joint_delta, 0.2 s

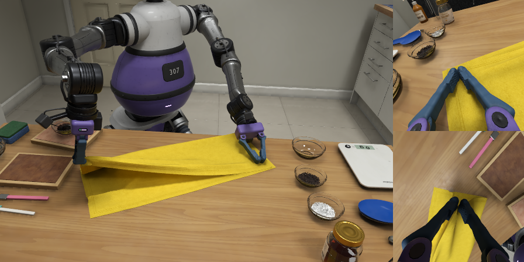R joints 96 51 -89 44 77 -100 -80, 569 -602 880, -7 -19 -98, -95 32 0, 2. L joints 77 -21 -116 16 -125 13 56, 770 -126 768, 82 -39 -42, -44 -90 -1, 0. Torso joints 83. Camera 1231 -802 1356, -64 56 -53, 65 76 2

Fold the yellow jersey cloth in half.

R486483501455496521475503 L497497502493512499485500
